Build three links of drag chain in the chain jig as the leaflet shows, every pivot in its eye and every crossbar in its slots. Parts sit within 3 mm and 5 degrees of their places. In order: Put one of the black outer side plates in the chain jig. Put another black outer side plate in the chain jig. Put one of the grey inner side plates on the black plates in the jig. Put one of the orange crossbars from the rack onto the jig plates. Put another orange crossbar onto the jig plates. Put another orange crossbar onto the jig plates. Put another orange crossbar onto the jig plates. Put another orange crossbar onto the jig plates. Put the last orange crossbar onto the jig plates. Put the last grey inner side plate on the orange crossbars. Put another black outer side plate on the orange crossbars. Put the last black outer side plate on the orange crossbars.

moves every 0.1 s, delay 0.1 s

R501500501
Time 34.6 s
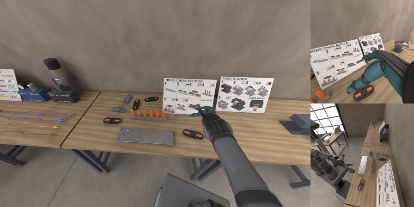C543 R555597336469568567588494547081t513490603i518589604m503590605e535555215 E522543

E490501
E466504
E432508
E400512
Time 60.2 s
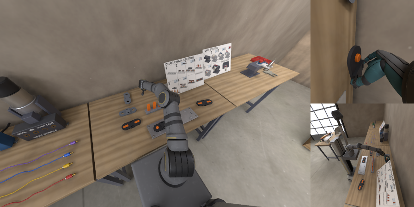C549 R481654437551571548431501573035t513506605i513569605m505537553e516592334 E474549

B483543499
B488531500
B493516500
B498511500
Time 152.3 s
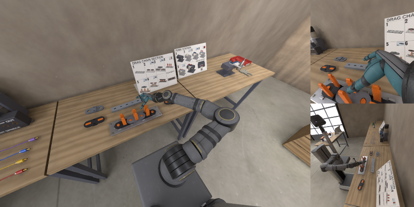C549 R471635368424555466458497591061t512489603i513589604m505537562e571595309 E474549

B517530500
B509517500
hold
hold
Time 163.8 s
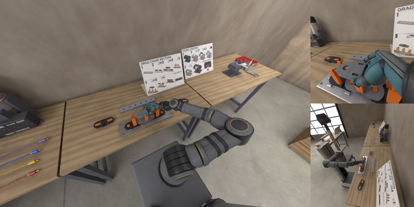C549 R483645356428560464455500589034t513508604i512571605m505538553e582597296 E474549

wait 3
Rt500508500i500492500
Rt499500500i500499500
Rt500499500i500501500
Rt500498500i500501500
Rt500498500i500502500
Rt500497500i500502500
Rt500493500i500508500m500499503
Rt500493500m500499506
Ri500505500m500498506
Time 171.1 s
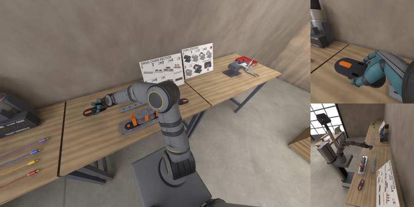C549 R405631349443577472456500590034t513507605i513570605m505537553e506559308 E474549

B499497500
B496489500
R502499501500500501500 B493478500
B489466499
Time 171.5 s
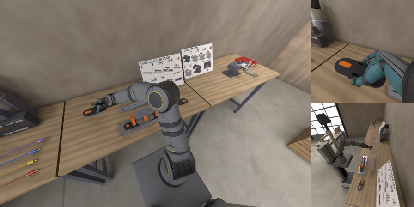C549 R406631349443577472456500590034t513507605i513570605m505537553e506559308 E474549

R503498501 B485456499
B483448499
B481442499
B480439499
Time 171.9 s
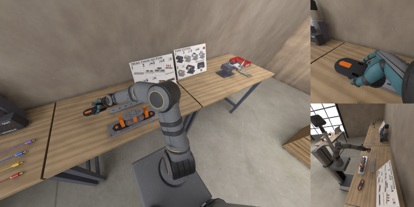C549 R405631350442577472456500590034t513507605i513570605m505537553e504559308 E474549

B479438499
B480440499
B482445499
B484452499
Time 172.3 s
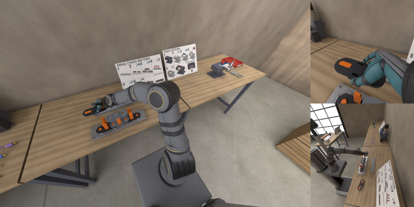C549 R405631349442576472456500590034t513507605i513570605m505537553e503559308 E474549

B487461499
B491471499
B495483500
hold
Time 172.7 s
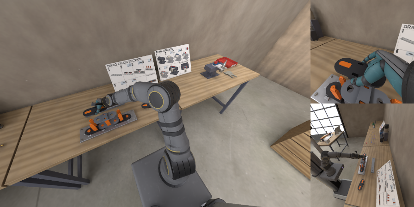C549 R405631349442576472456500590034t513507605i513570605m505537553e505559308 E474549

hold
hold
hold
hold
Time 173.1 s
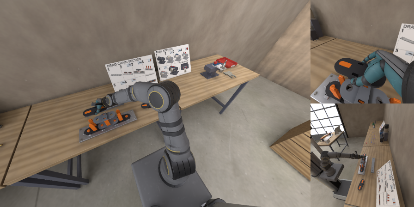C549 R405631349442577472456500590034t513507605i513570605m505537553e507559308 E474549

hold
R490504487
R480508474499499501500
R473513464
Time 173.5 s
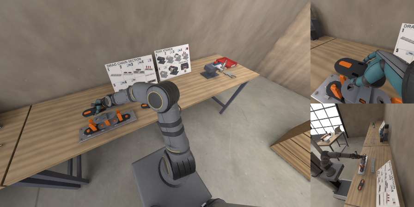C549 R403632347442577472456500590034t513507605i513570605m505537553e506559307 E474549

R474515465499499501500
R482517476
R491517487
R498513497
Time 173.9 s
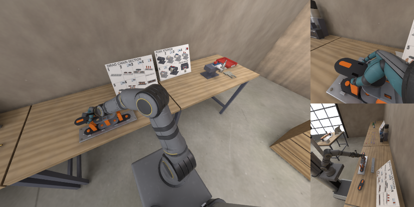C549 R395637337442576470455500589034t513507605i513570605m505537553e498560304 E474549

hold
hold
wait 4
R501501500
R502503500
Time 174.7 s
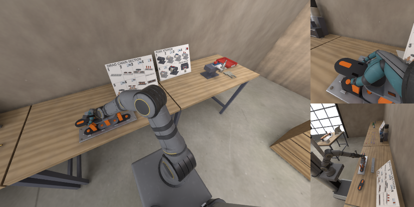C549 R395640336442576470455500589034t513507605i513570605m505537553e496561304 E474549

R502505500
R501505501
R501504501
hold
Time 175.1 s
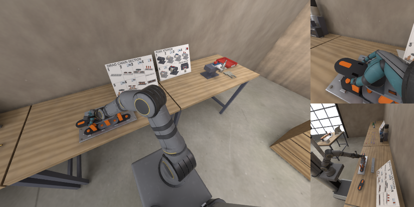C549 R395642336442576470455500589034t513507605i513570605m505537553e496562305 E474549

R501501500
hold
hold
hold
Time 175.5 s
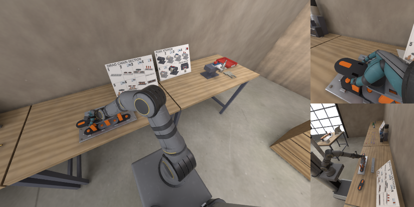C549 R395643336442576470455500589034t513507605i513570605m505537553e495562305 E474549

hold
R501494500
R501490500
hold
R501495500
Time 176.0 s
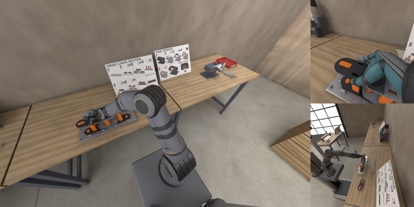C549 R395641336442576470455500589034t513507605i513570605m505537553e496561304 E474549

hold
hold
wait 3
R501502501
R501504502
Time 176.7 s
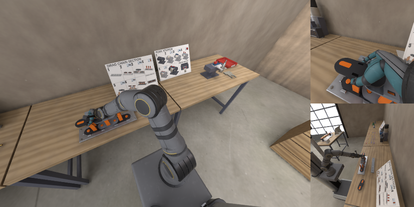C549 R395640336442576470455500589034t513507605i513570605m505537553e496561304 E474549

R501505502
R501505501
R501504501t500516498m500501499
R501503500
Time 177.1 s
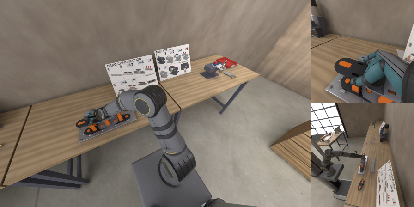C549 R395642336442576470455500589034t513507605i513570605m505537553e496562305 E474549

hold
hold
hold
hold
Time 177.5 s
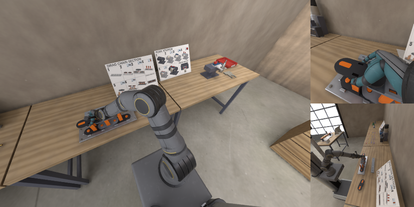C549 R395643336442576470455500589034t512507604i513570605m505538552e495562305 E474549

hold
R500501501
R500504501499499500500
R500506501
R501505501
R501503500
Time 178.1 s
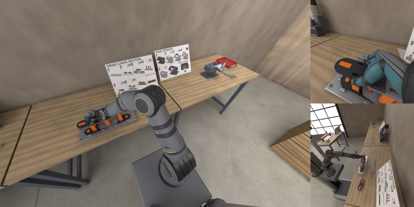C549 R395644336442575469454501589034t512507604i513570605m505538552e495563307 E474549

hold
hold
R500500501
hold
hold
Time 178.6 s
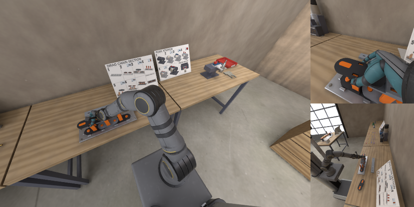C549 R395645336442575469454501589034t512507604i513570605m505538552e495563307 E474549

hold
R501500500t502512499i501489499
Rt500504500i500496500
Rt500499500i500501500
Ri500501500
Rt500498500i500502500
Rt500498500i500502500
Rt500494500i500506500m500499501
Rt500493500i500508500m500499505
Ri500506500m500498506
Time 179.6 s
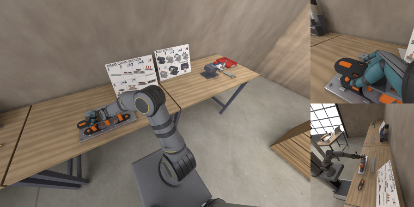C549 R395645336442575469454501589042t513502604i513576605m505538553e495564307 E474549

Rm500499506
R501498501m500500505
R501489501m500500504
R502480502
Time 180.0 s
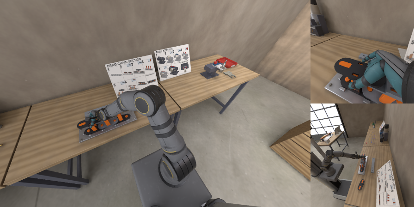C549 R395645336442575469454501589048t513497604i513580605m505537560e495564307 E474549

R509474512
R517476525500501501500
R527484540500503501500
R533491548499503502500
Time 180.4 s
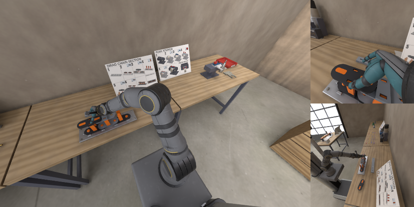C549 R398638340442575469454501589048t513497604i513580605m505536562e499561307 E474549

R538497551499503502500
R541500551499503502500
R544502548499504502500
R547504545499504502500
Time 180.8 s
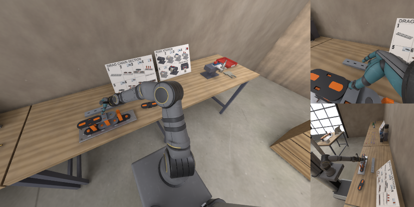C549 R411636358439574471458501591048t513497604i513580605m505536562e511564315 E474549

R551507541499504502500
R553509537499504502500
R555510534499504502500
R555511532500504502500
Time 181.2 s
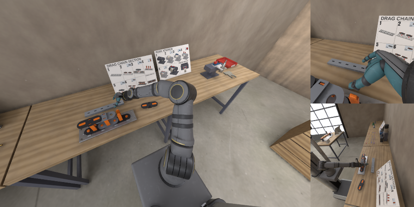C549 R429638373436572474463501593048t513497604i513580605m505536562e526569322 E474549

R556511531500503502500
R556512531499503502500
R557513530499504502500
R557514528499504502500
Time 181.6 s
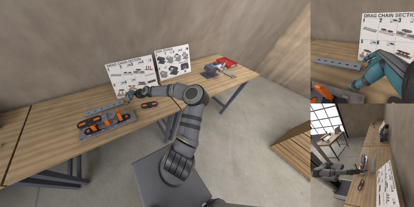C549 R446642382434571476466500594048t513497604i513580605m505536562e542577324 E474549

R558515524500504502500
R559516519499504501500
R560518514499504501500
R561519509499503501500
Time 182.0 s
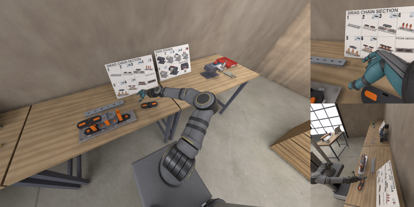C549 R468648392431569479472501596048t513497604i513580605m505536562e555586322 E474549

R561521505500503502500
R558522503500503502500
R545523501
R528522500499502501500
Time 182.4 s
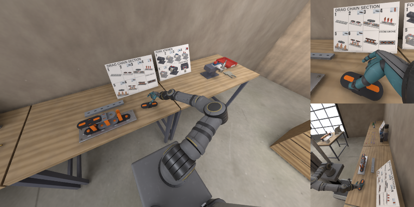C549 R487654394429567481475500597048t513497604i513580605m505536562e567594317 E474549

R513515499
R504508499
hold
hold
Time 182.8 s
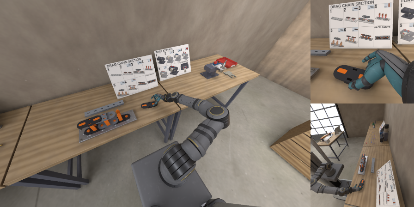C549 R494660394428567482477501597048t513497604i513580605m505536562e571599314 E474549

hold
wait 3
R487509499t500504500i500497500
R477519497501500500500t500505501i500496501
R477525497t500503500i500498500
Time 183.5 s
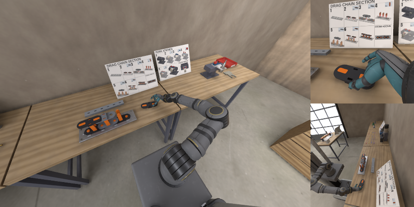C549 R492662394428567482477501597046t513499604i513579605m505536562e570600315 E474549

R487523498t500504500i500496500
R496515499t500509500i500491500m500500498
R500507500t500499500i500501500m500500501
Rm500500501
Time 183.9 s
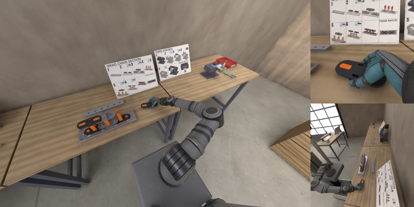C549 R487669393428567483476500597036t513505605i513572606m505536561e569605318 E474549

Rt499500500i500499500m500500501
Rt500508500i500490500m500500499
Rt501515499i501484499m500500497
Rt501515499i501485499
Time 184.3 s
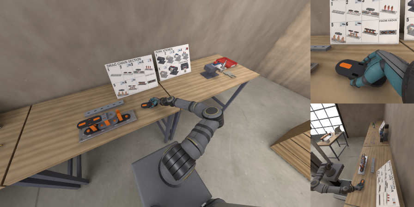C549 R488669393428567483477500597035t513506605i513571606m505536562e569605318 E474549

Rt501515499i501486499m500500497
R500494500t500516498i501485498m500500497
R500487500
R499478500m500500497
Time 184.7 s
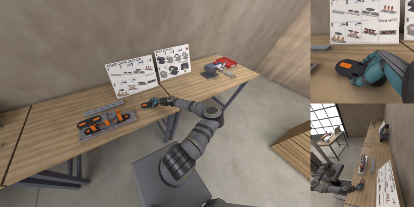C549 R488668393428567483477500597034t513507605i513570606m505536558e569605318 E474549

R499473500t501515499
R500479500
Rm500500498
hold
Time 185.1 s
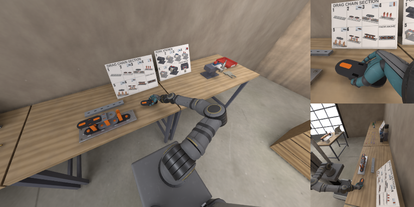C549 R488660393428567483477500597034t512507604i513570605m505536556e569599317 E474549

hold
Rm500501498
R497497499
R485486491500498500500
R470474481500496499500
R460467473500495499500
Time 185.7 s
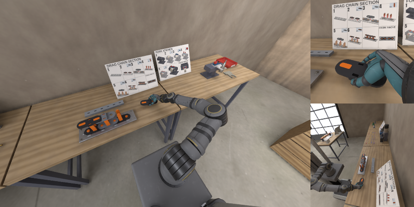C549 R486659392428567482476500597034t512507604i513570605m505537553e568597316 E474549

R455466470500494499500
R454468469500494499500
R452471468500494499500
R451474467500494499500
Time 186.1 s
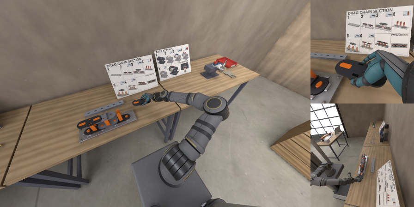C549 R472647382430568478470500595034t512507604i513570605m505538553e563585316 E474549

R450476467500493500500
R450478467500493500500
R449481466500493500500
R448487465500493499500
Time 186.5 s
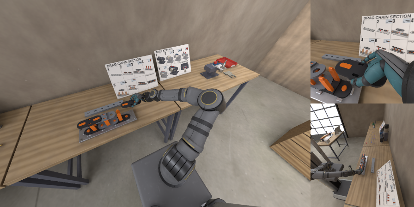C549 R455639370432568473463500593034t512507604i513570605m505538553e554575316 E474549

R450494466500493499500
R461506474
R475514483500497500500
R488514492
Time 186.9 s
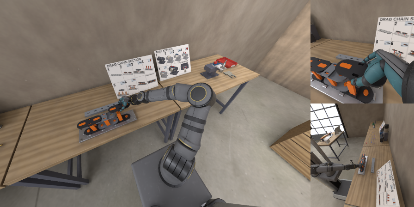C549 R438636359436569468456501590034t512507604i513570605m505538553e542569318 E474549

hold
hold
hold
hold
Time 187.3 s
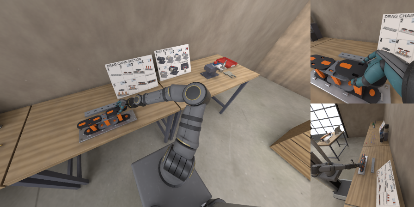C549 R435640356436569467454501589034t512507604i513570605m505538553e540571320 E474549

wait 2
R501502500
R502505500
R502506500
R501506501
R501504501
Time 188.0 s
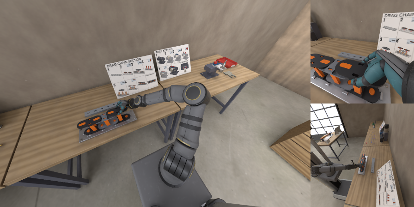C549 R435642356436569467454500589034t512507604i513570605m505538553e540572321 E474549

R500503501
hold
hold
hold
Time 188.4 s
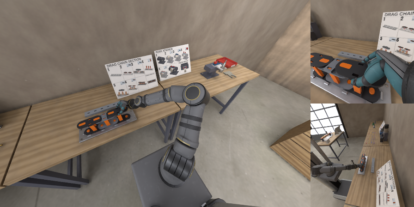C549 R435643356436569467454500589034t512507604i513570605m505538553e540572321 E474549

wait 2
R501502500
R501504499t502516499
R501506499500500501500
R500506500
R500504500
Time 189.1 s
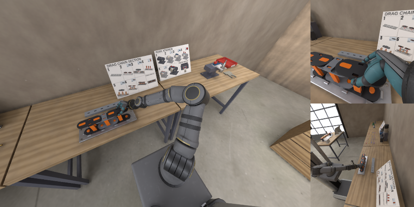C549 R435644356436569467454500589034t513507604i513570605m505538553e541573322 E474549

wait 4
Rt500508500i500493500
Rt500499500i500499500
Ri500501500
Rt500498500i500501500
Rt500498500i500502500
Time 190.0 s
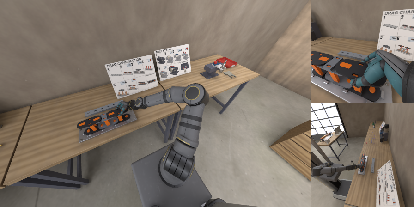C549 R435645356435569467454500589037t513505604i513572605m505537553e541574323 E474549

Rt500497500i500503500
Rt500493500i500509500m500499504
Rt500494500i500508500m500499505
Rt500496500m500498506
Rm500500508
